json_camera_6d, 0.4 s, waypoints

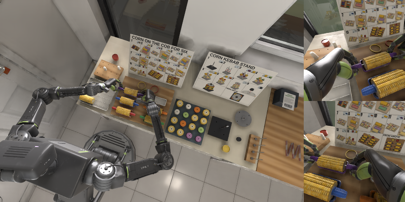R -70 -42 1171, -52 1 85, 37 -90 24, 9, tips 15 35 124, 24 60 126, 6 56 126, -11 43 56, -22 42 51. L -229 -91 1181, 51 37 78, -30 92 -24, 11, tips 14 -34 124, 24 -61 125, 6 -60 125, -10 -43 56, -22 -42 51. Base. Camera 1159, 0 -26 -96
{"right": {"position": [-0.070, -0.042, 1.171], "rotation": [-0.768, -0.438, -0.467, 0.367, -0.899, 0.239], "gripper": 0.009, "thumb": [0.015, 0.035, 0.124], "index": [0.024, 0.060, 0.126], "middle": [0.006, 0.056, 0.126], "ring": [-0.011, 0.043, 0.056], "little": [-0.022, 0.042, 0.051]}, "left": {"position": [-0.229, -0.091, 1.181], "rotation": [0.807, 0.110, -0.580, -0.300, 0.922, -0.243], "gripper": 0.011, "thumb": [0.014, -0.034, 0.124], "index": [0.024, -0.061, 0.125], "middle": [0.006, -0.060, 0.125], "ring": [-0.010, -0.043, 0.056], "little": [-0.022, -0.042, 0.051]}, "base": [0.000, 0.000, 0.000]}

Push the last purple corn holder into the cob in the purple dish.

{"right": {"position": [-0.068, -0.041, 1.171], "rotation": [-0.768, -0.436, -0.470, 0.365, -0.900, 0.239], "gripper": 0.011, "thumb": [0.015, 0.032, 0.124], "index": [0.024, 0.062, 0.126], "middle": [0.006, 0.058, 0.125], "ring": [-0.011, 0.043, 0.055], "little": [-0.021, 0.041, 0.052]}, "left": {"position": [-0.227, -0.090, 1.180], "rotation": [0.805, 0.106, -0.584, -0.297, 0.924, -0.242], "gripper": 0.000, "thumb": [0.017, -0.046, 0.120], "index": [0.023, -0.056, 0.123], "middle": [0.006, -0.055, 0.123], "ring": [-0.010, -0.043, 0.056], "little": [-0.022, -0.042, 0.050]}, "base": [0.000, 0.000, 0.000]}
